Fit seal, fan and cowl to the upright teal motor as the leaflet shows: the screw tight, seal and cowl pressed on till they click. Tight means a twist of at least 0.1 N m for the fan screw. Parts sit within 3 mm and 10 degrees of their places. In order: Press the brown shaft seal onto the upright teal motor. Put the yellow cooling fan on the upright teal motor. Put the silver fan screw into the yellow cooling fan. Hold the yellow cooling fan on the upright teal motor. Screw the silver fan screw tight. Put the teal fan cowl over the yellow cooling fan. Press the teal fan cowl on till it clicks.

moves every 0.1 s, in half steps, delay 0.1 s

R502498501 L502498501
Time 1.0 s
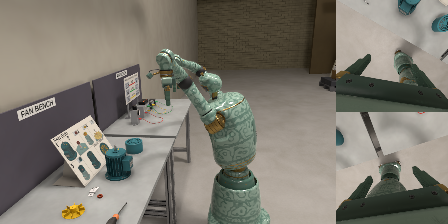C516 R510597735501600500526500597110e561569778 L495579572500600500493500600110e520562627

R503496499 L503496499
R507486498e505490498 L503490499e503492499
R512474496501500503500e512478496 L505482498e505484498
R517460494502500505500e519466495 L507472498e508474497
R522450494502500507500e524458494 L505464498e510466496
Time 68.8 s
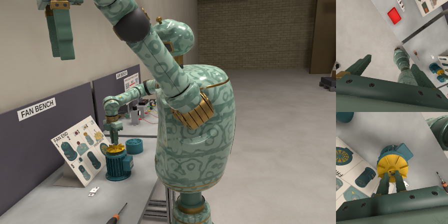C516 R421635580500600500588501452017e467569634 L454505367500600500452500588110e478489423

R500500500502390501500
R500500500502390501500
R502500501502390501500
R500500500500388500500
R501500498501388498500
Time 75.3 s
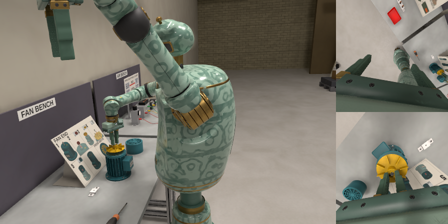C516 R421635580500600500458500409017e468572634 L454505367500600500452500588110e478489423

R500498500502390501500
R500498500500388500500
R500500500500390500500
R500500500502390501500
R502500501502390501500
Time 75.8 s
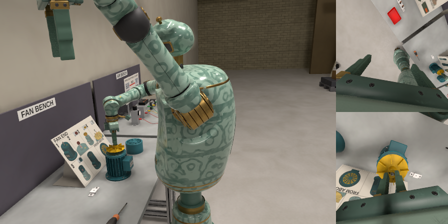C516 R420635580500600500553500415017e467570634 L454505367500600500452500588110e478489423

R501498498500388500500
R501498498500388500500
R500500500502390501500
R502500501502390501500
R502500501500390500500
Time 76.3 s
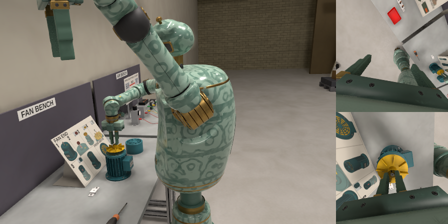C516 R420635579500600500600500499017e466568634 L454505367500600500452500588110e478489423

R500500500500388500500
R500502500502388501500
R500500500502388501500
R502500501502398501500
R500498500500434500500
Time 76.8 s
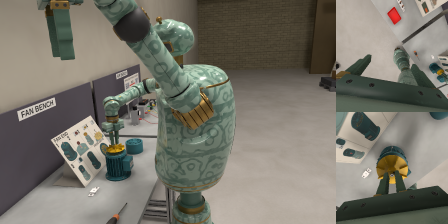C516 R421636580500600500555500584017e466566635 L454505367500600500452500588110e478489423

hold
R500498500500496500500
R500500500500500500483
hold
hold
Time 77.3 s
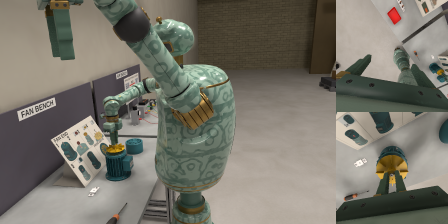C516 R420636579500600499537501593010e466566634 L454505367500600500452500588110e478489423

hold
R502500501500508500500
R502500501500546500500
R502500501500586500500
R502500501500606500500
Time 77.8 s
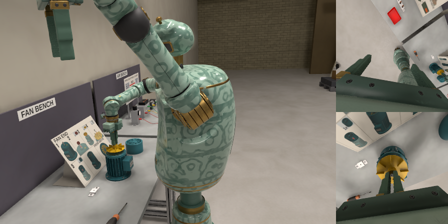C516 R420636580500600500556500583009e466567634 L454505367500600500452500588110e478489423

R500500500498610499500
R500500500498610499500
R500500500498610499500
R500500500498610499500
R500500500498610499500
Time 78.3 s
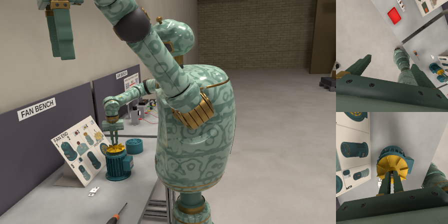C516 R421636580500600500600500498009e467568634 L454505367500600500452500588110e478489423

R498500499500610500500
R498500499500610500500
R498500499499612502500
R497500501497610501500
R497500501497610501500
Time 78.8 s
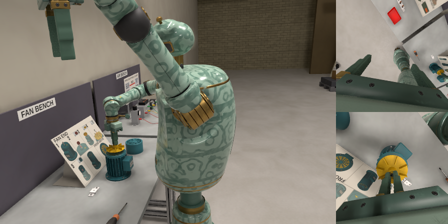C516 R421636579500600500553500415009e467571634 L454505367500600500452499588110e478489423

R497500501500612500500
R497500503500612500500
R497500503500610500500
R497500503500612500500
R499500504500612500500
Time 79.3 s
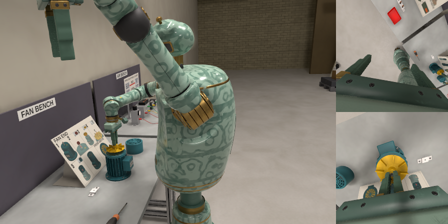C516 R421636579501600500458500409009e468574634 L454505367500600500452499588110e478489423

R499500504500612500500
R499500502500612500500
R501500503500612500500
R500500500499612502500
R500500500500612500500
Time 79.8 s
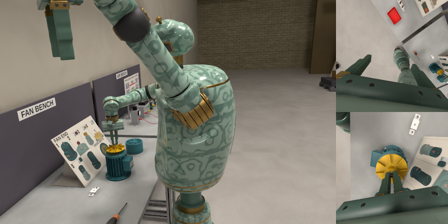C516 R421636580500600500401500487009e469577633 L454505367500600500452500588110e478489423

R498500499498612499500
R496500499498612499500
R496500499499612502500
R494500500499612502500
R493500502499606502500
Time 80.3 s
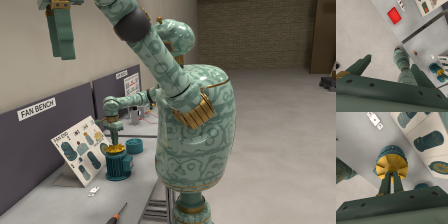C516 R421636579501600500435500576009e471584631 L454505367500600500452499588110e478489423

R495500502499568502500
R495500502499526502500
hold
hold
R497500503502500501510
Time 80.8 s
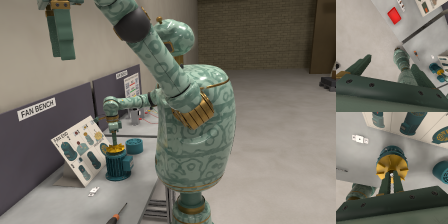C516 R421636579501600499471501596009e472587630 L454505367500600500452499588110e478489423

R497500503502500501508
hold
R500500500
R500500500499492502500
R500498500500454500500
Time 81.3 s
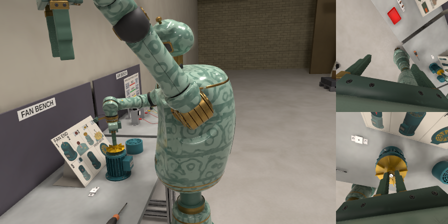C516 R420636579500600500470500596017e471586630 L454505367500600500452500588110e478489423

R500498500500414500500
R500498500500394500500
R503498499500390500500
R503496499502390501500
R503496499502388501500
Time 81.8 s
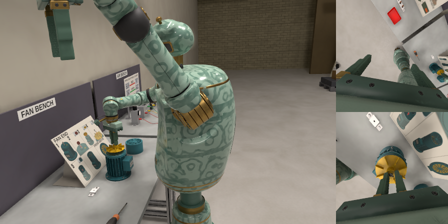C516 R420636579501600500411501545017e469579632 L454505367500600500452500588110e478489423

R500498500500390500500
R500500500500390500500
R500500500502390501500
R502498501502390501500
R502498501500390500500
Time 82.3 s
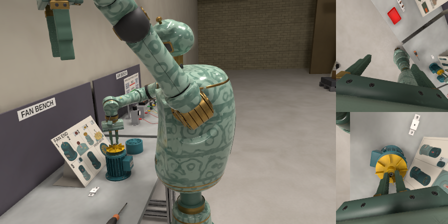C516 R420635579500600501414500449017e468574633 L454505367500600500452500588110e478489423

R500500500500390500500
R500500500500388500500
R500498500502390501500
R500498500502388501500
R503498499502388501500
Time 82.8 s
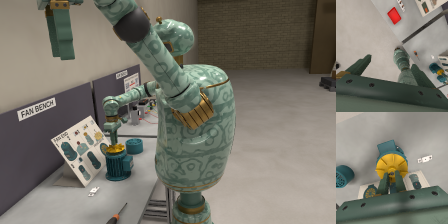C516 R420635580500600500496500400017e467571634 L454505367500600500452500588110e478489423

R502500501500390500500
R500500500500390500500
R500500500500390500500
R503498499502390501500
R502498501502390501500
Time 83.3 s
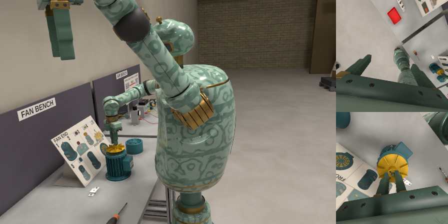C516 R420635580500600500582500443017e466569634 L454505367500600500452500588110e478489423

R500500500500388500500
R500500500500388500500
R500500500502390501500
R500500500502390501500
R503502499500390500500
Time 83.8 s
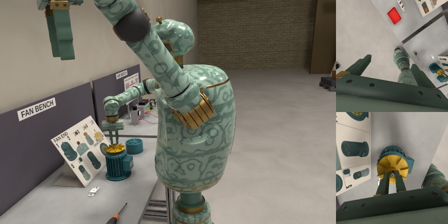C516 R420636580500600500592500538017e466567634 L454505367500600500452500588110e478489423

R502500501500388500500
R502498501502396501500
R500498500502434501500
hold
R500500500500496500500
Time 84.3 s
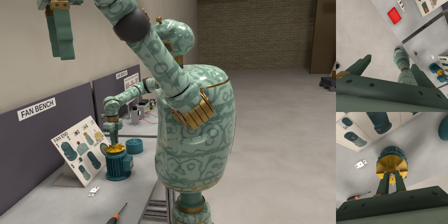C516 R421636580500600500537500593017e466566634 L454505367500600500452500588110e478489423

R500500500500500500483
hold
hold
hold
R502500501500508500500
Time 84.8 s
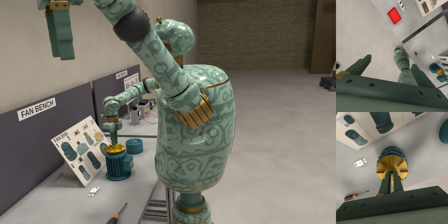C516 R420636579500600500537500593009e466566634 L454505367500600500452500588110e478489423

R502500501500544500500
R502500501498586499500
R502500501498608499500
R503500499498612499500
R500500500498612499500
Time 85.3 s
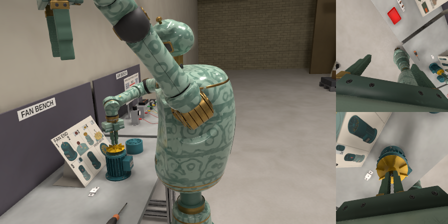C516 R421636579500600500588500547009e466567634 L454505367500600500452500588110e478489423

R499500502498610499500
R499500502498610499500
R500500500500612500500
R498500499500612500500
R498500499499612502500
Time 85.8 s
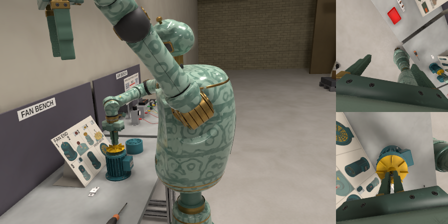C516 R421636580501600500587499451009e467569634 L454505367500600500452500588110e478489423

R497500501499612502500
R499500502500612500500
R499500502500612500500
R497500501500612500500
R497500501500612500500
